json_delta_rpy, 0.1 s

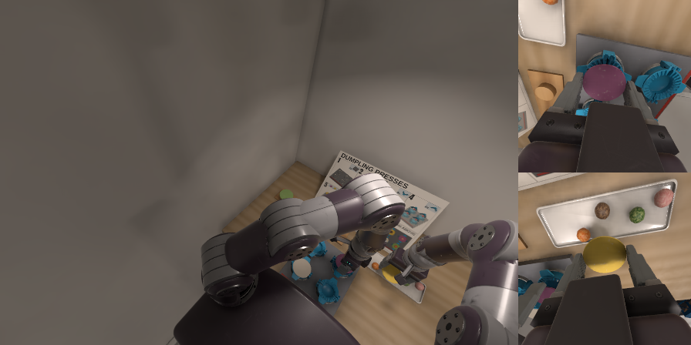R 476 -190 86, 0 0 -100, -2 -100 0, 69. L 397 -44 86, 0 0 -100, -100 3 0, 69. Base. Camera 3 49 882, 50 42 -76, 65 -76 0

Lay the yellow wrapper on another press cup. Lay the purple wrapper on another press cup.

{"right": {"grip": 0.70}, "left": {"position": {"x": -1.2, "y": 0.3, "z": -6.8}, "grip": 0.70}}
